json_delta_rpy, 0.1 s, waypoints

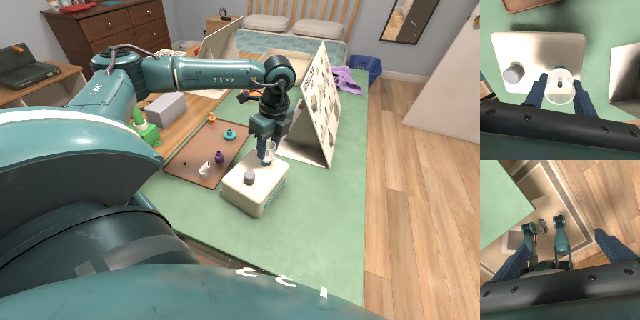R 303 -179 317, 0 0 -100, 0 -100 0, 110. L 449 298 138, -1 0 -100, 100 -8 -1, 41. Base. Head 44 45. Camera 88 56 535, 51 49 -71, 69 -72 0

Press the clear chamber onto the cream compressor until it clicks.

{"left": {"position": {"x": 0.0, "y": 0.0, "z": -8.0}, "rotation": {"roll": -0.1, "pitch": 0.1, "yaw": 0.1}, "grip": 0.28}, "base": {"forward": -0.1, "left": -0.2, "turn_left": 0.0}, "head": {"pan": -0.3, "tilt": 0.0}}
